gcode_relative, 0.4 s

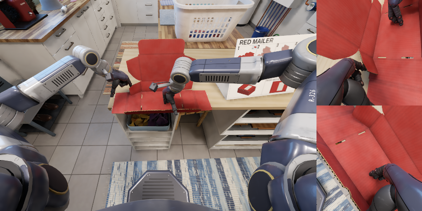R 448 -60 938, -35 -17 -92, 86 35 -39, 96, tips 15 -13 123, 21 102 125, 4 103 125, -12 107 121, -28 104 102. L 535 191 960, -11 13 -99, -66 73 17, 72, tips 15 12 123, 15 -106 124, 6 -44 75, -10 -40 66, -22 -39 60. Base. Head 0 54. Camera 105 1 1426, 58 0 -81, 0 -100 0

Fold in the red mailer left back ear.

T1 M100 (thumb) -0.5 0.2 0.9
T1 M100 (middle) 0.9 2.7 -0.2
T2 G91 G1 X-24.1 Y-33.7 Z9.9 A0.0 B0.0 C0.0 S72.4
